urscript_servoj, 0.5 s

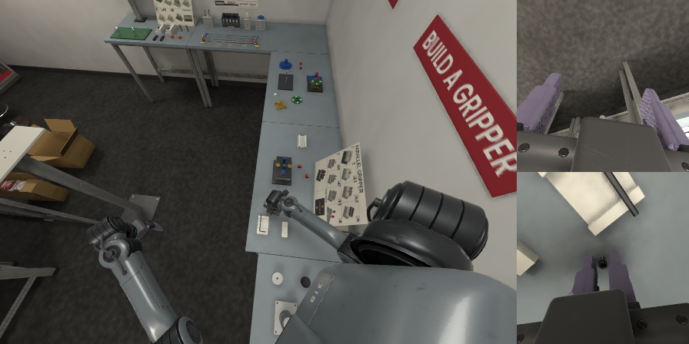R joints -17 2 6 87 -10 -70 -90, 295 -286 885, 0 0 -100, 100 8 0, 17. L joints 28 -4 -7 71 0 -99 7, 587 174 1116, 0 0 -100, 0 -100 0, 94. Torso joints 738. Base. Camera 200 -49 1851, 29 -35 -89, -77 -64 0
servoj([-0.3030, 0.0365, 0.1013, 1.5171, -0.1807, -1.2151, -1.5663]) # right
rq_move(208) # right
servoj([0.4971, -0.0630, -0.1172, 1.2309, 0.0045, -1.7318, 0.1286]) # left
rq_move(0) # left
set_torso([0.738])
set_base([0.000, 0.000, 0.0000])

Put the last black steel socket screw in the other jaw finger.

servoj([-0.3051, 0.0180, 0.1480, 1.5640, -0.1940, -1.2606, -1.5529]) # right
rq_move(255) # right
set_base([0.000, 0.000, -0.0001])
